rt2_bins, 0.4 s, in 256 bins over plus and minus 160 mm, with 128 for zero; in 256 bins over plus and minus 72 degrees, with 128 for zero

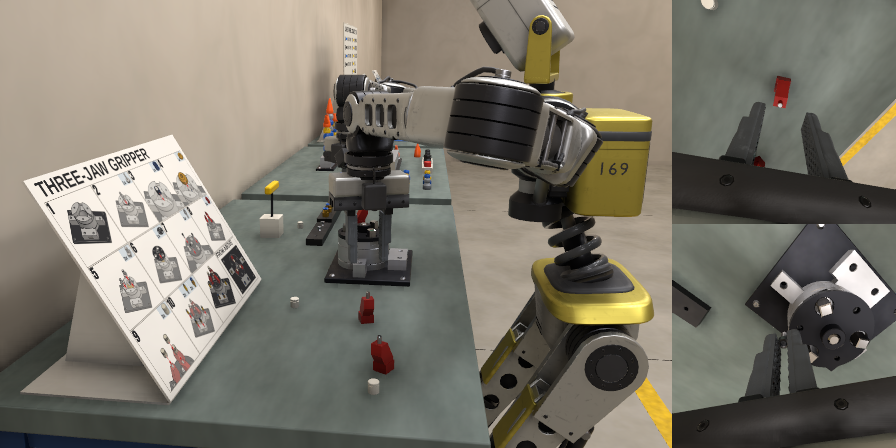R 371 -62 983, 0 0 -100, -80 59 0, 9. L 315 237 970, 0 0 -100, -95 -30 0, 36. Base. Camera 242 1135 1257, 13 -96 -26, -99 -13 0

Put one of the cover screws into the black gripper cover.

0 122 138 116 129 128 143 254 128 128 128 128 128 128 172 128 128 128
